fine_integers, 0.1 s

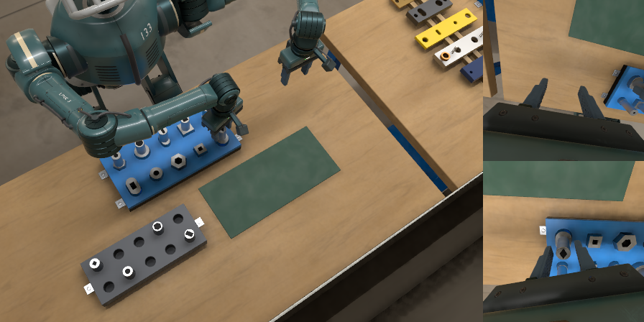R 372 136 83, 0 0 -100, 28 -96 0, 42. L 360 379 157, 0 0 -100, 1 -100 0, 60. Base. Camera 882 -210 1253, -31 27 -91, 53 84 6
37219,13631,8326,31057,4510,28,4210,35971,37925,15656,31376,225,-61,5956,0,0,0

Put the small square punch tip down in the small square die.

37318,13531,9526,31064,4507,37,4210,35988,37900,15666,31376,225,-61,5956,-22,13,0
